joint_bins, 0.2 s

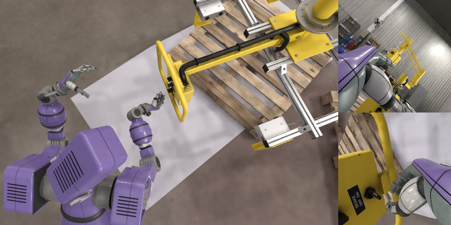R joints 56 5 -29 84 138 74 43, 642 -201 597, 93 -37 3, -13 -39 -91, 20, tips 15 31 124, 21 65 125, 4 67 125, -12 67 122. L joints 62 17 6 114 -82 58 -149, 529 83 967, -14 -99 6, -92 11 -38, 96, tips 15 12 123, 21 -106 124, 4 -106 125, -13 -107 122. Torso joints 205. Camera 228 -306 1781, 25 3 -97, 13 -99 0

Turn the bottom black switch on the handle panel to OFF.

133 132 134 124 135 122 123 63 128 128 128 128 128 128 128 128 128 128 128 128 128 128 128 128 128 128 128 255 128 128 128 128 128 128 128 128 128 128 128 128 128
